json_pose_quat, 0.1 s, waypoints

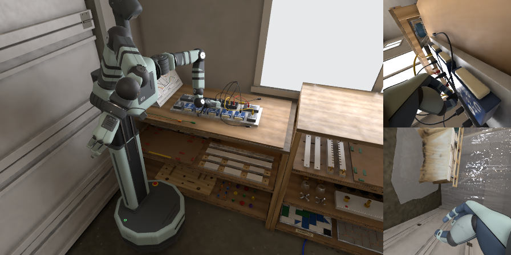R 353 -530 528, -55 -32 -77, 51 -86 0, 11, tips 13 22 104, 13 56 105, 6 37 62, -8 34 55. L 294 539 81, -21 83 -51, -97 -23 3, 1, tips 12 -30 104, 13 -50 104, 5 -38 53, -9 -36 47. Base. Camera 864 -879 996, -39 71 -58, 89 46 -3
{"right": {"position": [0.353, -0.530, 0.528], "rotation": [0.089, 0.908, 0.246, -0.327], "gripper": 0.011, "thumb": [0.013, 0.022, 0.104], "index": [0.013, 0.056, 0.105], "middle": [0.006, 0.037, 0.062], "ring": [-0.008, 0.034, 0.055]}, "left": {"position": [0.294, 0.539, 0.081], "rotation": [0.297, -0.678, 0.544, 0.395], "gripper": 0.001, "thumb": [0.012, -0.030, 0.104], "index": [0.013, -0.050, 0.104], "middle": [0.005, -0.038, 0.053], "ring": [-0.009, -0.036, 0.047]}, "base": [0.000, 0.000, 0.000]}

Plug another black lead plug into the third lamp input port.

{"right": {"position": [0.353, -0.529, 0.527], "rotation": [0.088, 0.906, 0.252, -0.329], "gripper": 0.012}, "left": {"position": [0.293, 0.539, 0.081], "rotation": [0.300, -0.677, 0.543, 0.395], "gripper": 0.000, "thumb": [0.015, -0.041, 0.100], "index": [0.015, -0.038, 0.100], "middle": [0.005, -0.038, 0.052], "ring": [-0.009, -0.036, 0.048]}}
